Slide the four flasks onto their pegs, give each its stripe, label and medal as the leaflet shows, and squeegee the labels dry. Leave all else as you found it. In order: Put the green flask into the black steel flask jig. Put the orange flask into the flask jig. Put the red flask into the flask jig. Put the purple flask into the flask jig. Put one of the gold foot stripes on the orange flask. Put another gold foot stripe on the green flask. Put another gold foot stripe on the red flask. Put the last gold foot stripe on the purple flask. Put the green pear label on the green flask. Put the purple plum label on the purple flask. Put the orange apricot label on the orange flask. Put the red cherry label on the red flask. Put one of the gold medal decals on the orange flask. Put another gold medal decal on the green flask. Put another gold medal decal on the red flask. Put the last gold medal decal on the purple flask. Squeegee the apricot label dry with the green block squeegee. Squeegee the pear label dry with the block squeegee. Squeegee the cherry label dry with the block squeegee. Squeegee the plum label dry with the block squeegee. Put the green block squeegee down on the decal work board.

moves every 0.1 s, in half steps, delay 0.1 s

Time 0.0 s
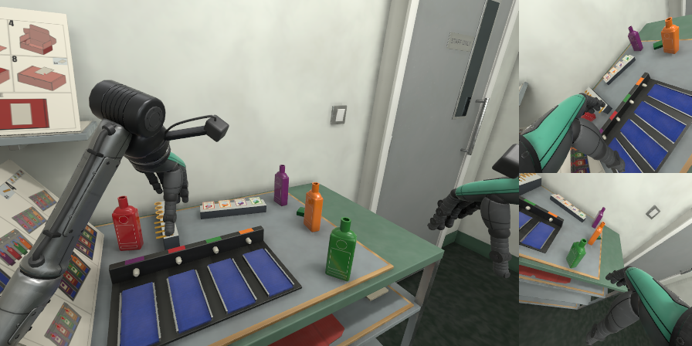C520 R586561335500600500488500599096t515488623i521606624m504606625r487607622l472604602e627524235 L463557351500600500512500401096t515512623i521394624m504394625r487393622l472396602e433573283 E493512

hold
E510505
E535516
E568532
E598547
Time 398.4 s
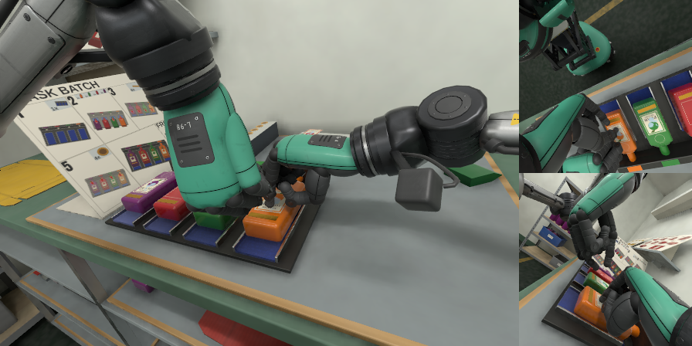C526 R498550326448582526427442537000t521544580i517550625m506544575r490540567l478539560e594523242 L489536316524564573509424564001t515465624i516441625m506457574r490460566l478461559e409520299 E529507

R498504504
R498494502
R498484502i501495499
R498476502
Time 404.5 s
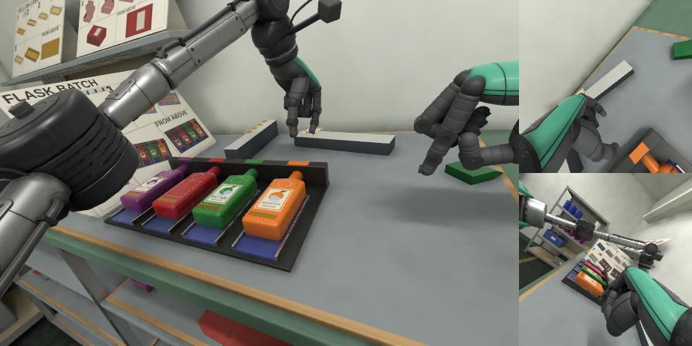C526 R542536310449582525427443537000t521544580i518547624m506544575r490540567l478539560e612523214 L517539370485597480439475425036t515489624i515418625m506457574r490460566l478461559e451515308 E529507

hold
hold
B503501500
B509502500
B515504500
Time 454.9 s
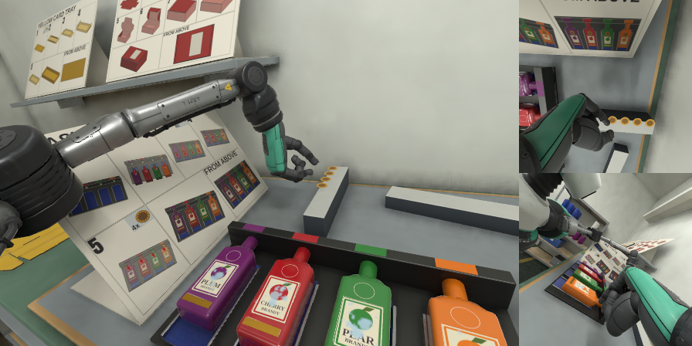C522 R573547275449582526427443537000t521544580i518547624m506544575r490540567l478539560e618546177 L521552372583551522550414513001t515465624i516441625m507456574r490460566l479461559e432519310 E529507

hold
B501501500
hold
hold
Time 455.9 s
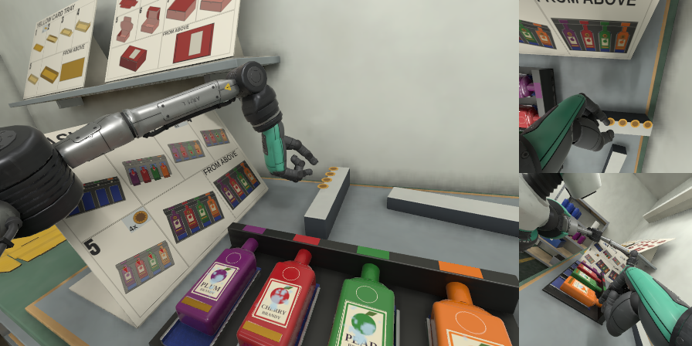C522 R573547274449582526427443537000t521544580i518547624m506544575r490540567l478539560e618546177 L521552373583551522550414513001t515465624i516441625m507456574r490460566l479461559e433519310 E529507

L491496516 B494493500
L491498522 B492491500
L489498524 B491490500
L489498524 B491489500
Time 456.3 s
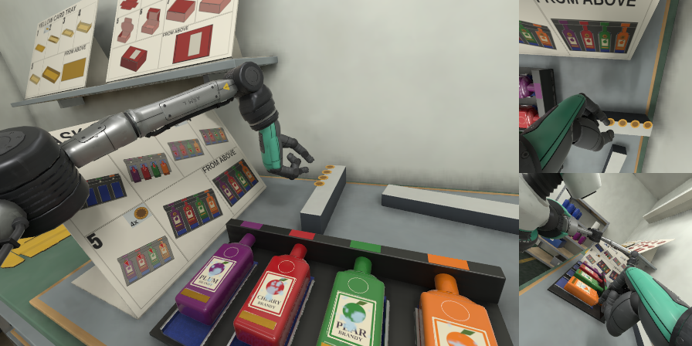C522 R573547274449582526427443537000t521544580i518547624m506544575r490540567l478539560e618546176 L519552377583551522550414513001t515465624i516441625m507456574r490460566l479461559e434519310 E529507

L489498526 B490489500
L487500528 B490489501
L487500526 B490489501
L487500525 B490489500
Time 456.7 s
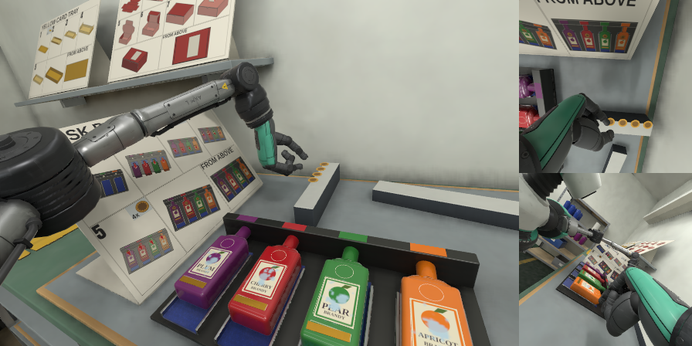C522 R573547274449582526427443537000t521544580i518547624m506544575r490540567l478539560e618546177 L517552383583551522550414513001t515465624i516441625m507456574r490460566l479461559e437520311 E529507

L489500526 B491489500
L491498522 B492490500
L491500520 B493492500
L491500516 B494494500
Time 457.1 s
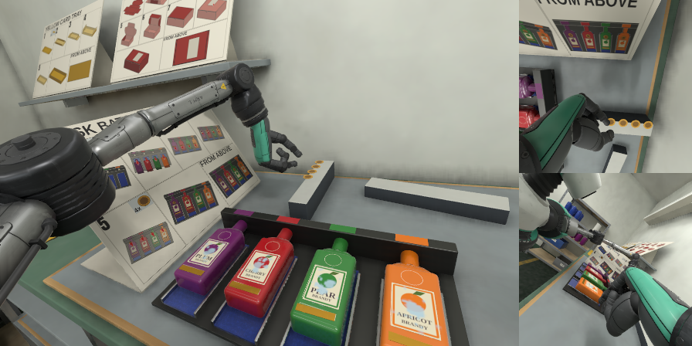C522 R573547274449582526427443537000t521544580i518547624m506544575r490540567l478539560e618546177 L514552388583551522550414513001t515465624i516441625m507456574r490460566l479461559e441521312 E529507

L494498512 B496496500
L496500508 B498497500
hold
hold
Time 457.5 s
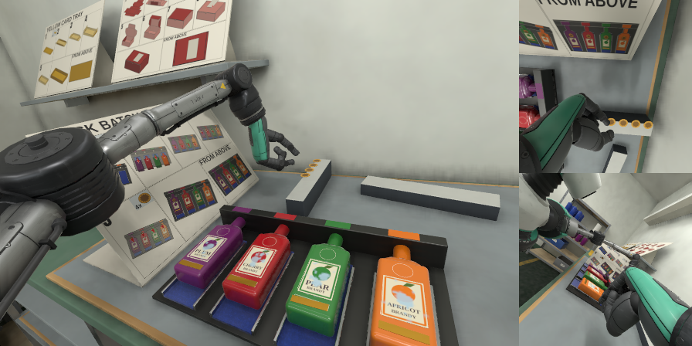C522 R573547274449582526427443537000t521544580i518547624m506544575r490540567l478539560e618546177 L513552391583551522550414513001t515465624i516441625m507456574r490460566l479461559e444522312 E529507

hold
hold
hold
hold
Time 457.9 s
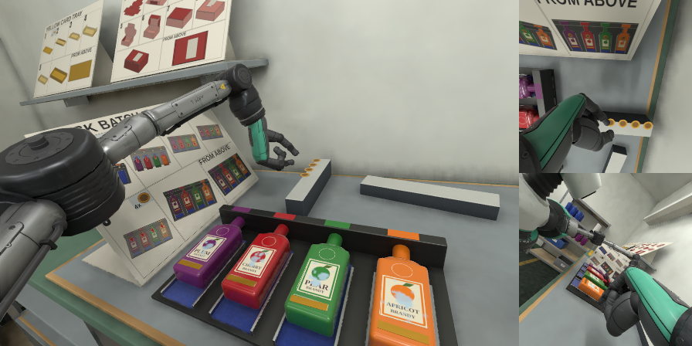C522 R573547274449582526427443537000t521544580i518547624m506544575r490540567l478539560e618546177 L513552391583551522550414513001t515465624i516441625m507456574r490460566l479461559e444522312 E529507

L500500500t500502500i500499500
L500506500t500505500i500496500
L502512500
L502516500
L502518500
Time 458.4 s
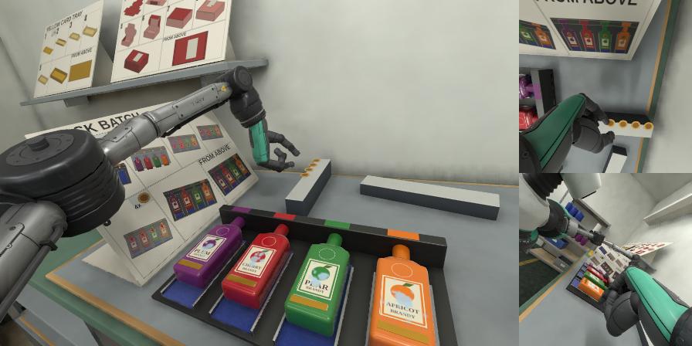C522 R573547274449582526427443537000t521544580i518547624m506544575r490540567l478539560e618546177 L514553391583551522550414513007t515469624i516438625m507456574r490460566l479461559e444522312 E529507

L502520500
L502520500
L504520500
L506520500
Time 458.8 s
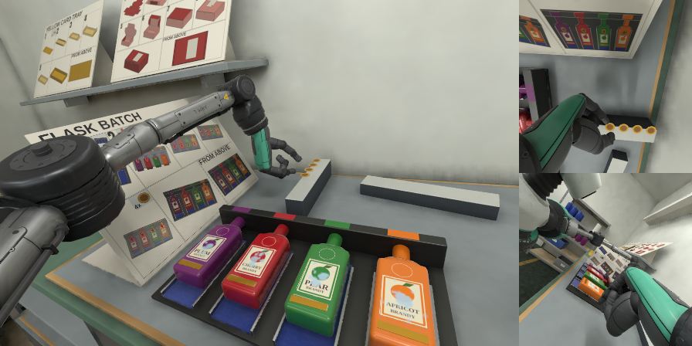C522 R573547274449582526427443537000t521544580i518547624m506544575r490540567l478539560e618546177 L514558391583551522550414513008t515470624i516437625m507456574r490460566l479461559e443524313 E529507

L510518500
L512516500
L512510498
L510504498
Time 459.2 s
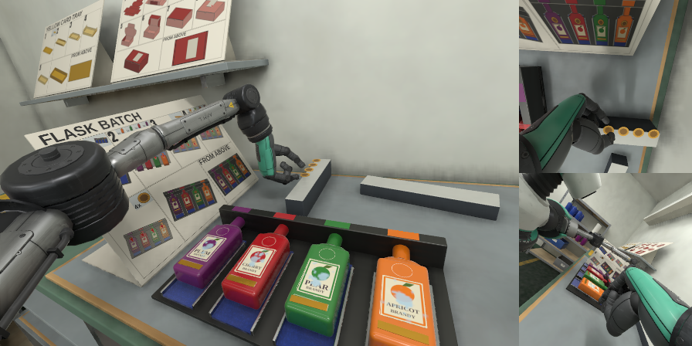C522 R573547274449582526427443537000t521544580i518547624m506544575r490540567l478539560e618546177 L516562391583551522550414513008t515470624i516437625m507456574r490460566l479461559e444526313 E529507

L510500498
L508498500
L506498500
hold
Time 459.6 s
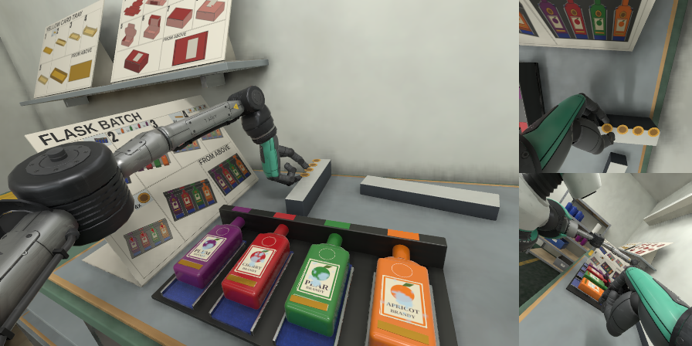C522 R573547274449582526427443537000t521544580i518547624m506544575r490540567l478539560e618546177 L518562391583551522550414513008t515470624i516437625m507456574r490460566l479461559e445526313 E529507

Li499500500
hold
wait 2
L500496498500500498500
L500494498
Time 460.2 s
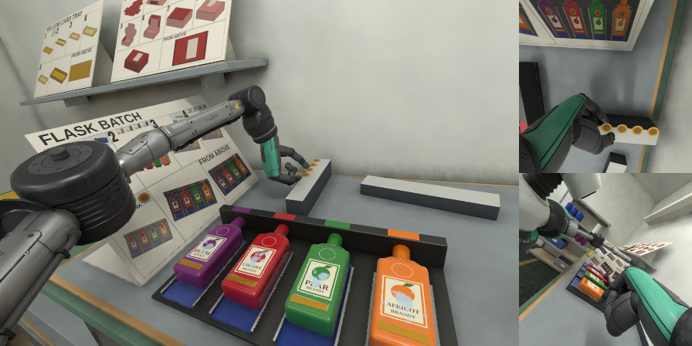C522 R573547274449582526427443537000t521544580i518547624m506544575r490540567l478539560e618546177 L518562391583551522550414513008t515470624i515437625m507456574r490460566l479461559e446526313 E529507

L500492498
L500492498
L500492496
L500492496
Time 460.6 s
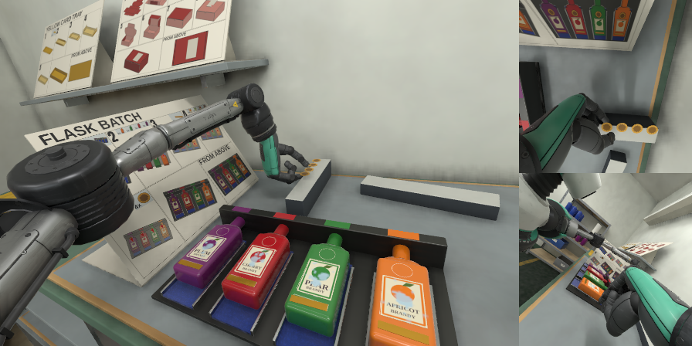C522 R573547274449582526427443537000t521544580i518547624m506544575r490540567l478539560e618546177 L518561391583551522549414513009t515470624i515436626m507456574r490460566l479461559e445526313 E529507

L502492496
L502492498
hold
hold
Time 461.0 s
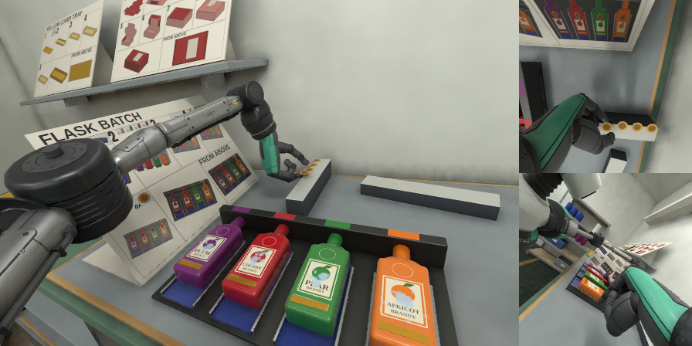C522 R573547274449582526427443537000t521544580i518547624m506544575r490540567l478539560e618546177 L518560391583551522549414513009t515470624i515435626m507456574r490460566l479461559e445525313 E529507

L502498498i500502500
hold
L502496498i500503499
L500490498i500503499
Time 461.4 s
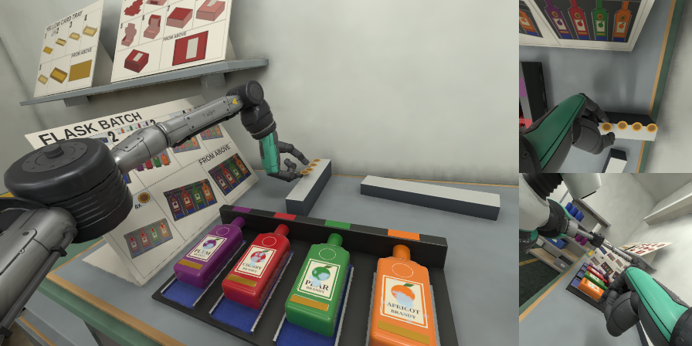C522 R573547274449582526427443537000t521544580i518547624m506544575r490540567l478539560e618546177 L518560391583551522549414513009t515470624i515435626m507456574r490460566l479461559e445525313 E529507

L498480498502502500500
L492472492504506502500
L487472481506510506500i500499500
L491480468508514508500
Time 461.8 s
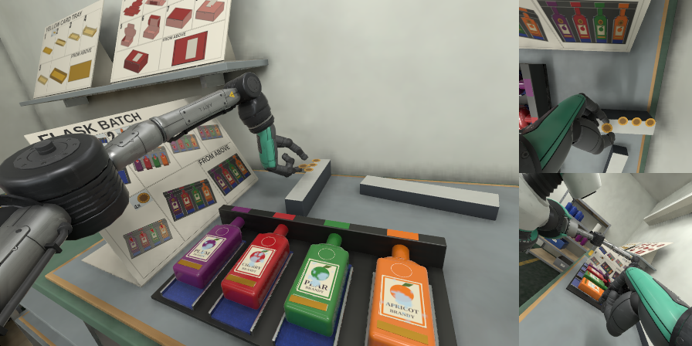C522 R573547274449582526427443537000t521544580i518547624m506544575r490540567l478539560e618546177 L517555389583551520551414510008t515470624i515438625m507456574r490460566l479461559e444523313 E529507

L502486458510518510500
L512492452512520512500
L516494451512520512500
L518496449510520512500
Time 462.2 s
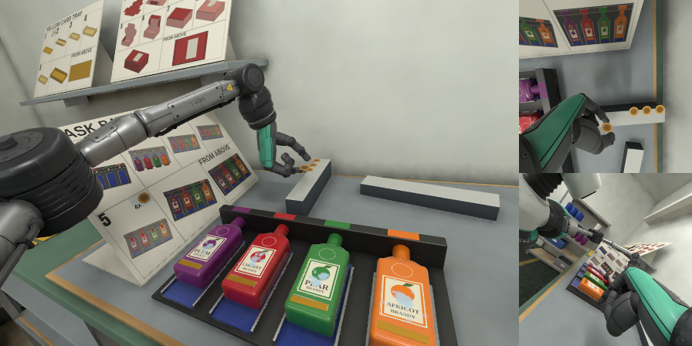C522 R573547274449582526427443537000t521544580i518547624m506544575r490540567l478539560e618546177 L518553380581557514558418496008t515470624i515437625m507456574r490460566l479461559e437520311 E529507

L518496449510520512500
L518498451512520510500e486484491
L520498451512520510500
L520496451510520512500
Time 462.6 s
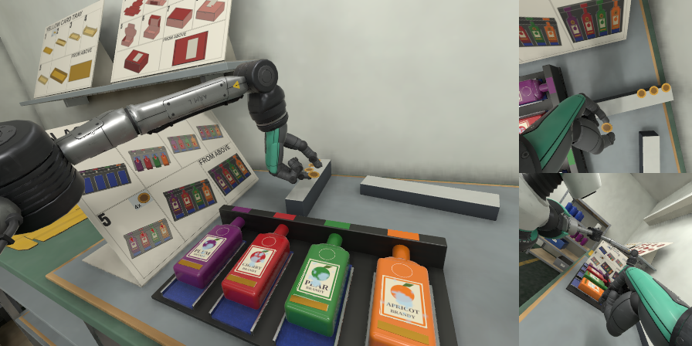C522 R573547274449582526427443537000t521544580i518547624m506544575r490540567l478539560e618546177 L521553368578562507562424480008t515470624i515437625m507456574r490460566l479461559e434518310 E529507

L518496451510520512500
L518496451512520512500
L516496451512520512500
L518494451510520510500
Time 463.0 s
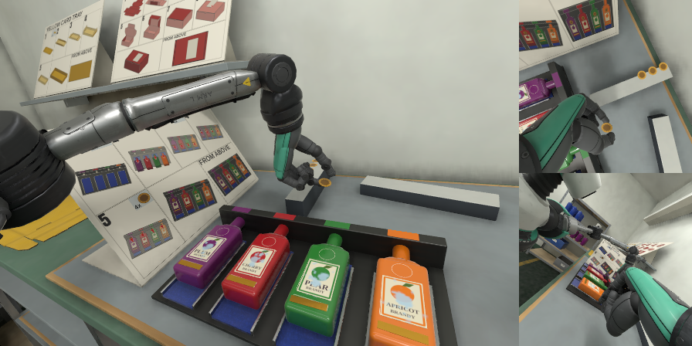C522 R573547275449582526427443537000t521544580i518547624m506544575r490540567l478539560e618546177 L525552357572569502565433464008t515470624i515437625m507456574r490460566l479461559e433515308 E529507

L518494449510520510500
L520496449512522512500
L520496449512522512500
L520494449510520512500
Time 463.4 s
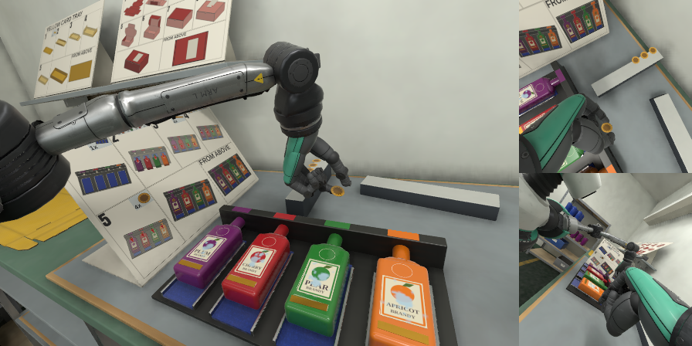C522 R573547275449582526427443537000t521544580i518547624m506544575r490540567l478539560e618546177 L528552346566575497563442448008t515470624i515437625m507456574r490460566l479461559e433512307 E529507

L518494449510520512500e512478492
L518494447510520510500
L518496447512520510500
L518496449512520512500
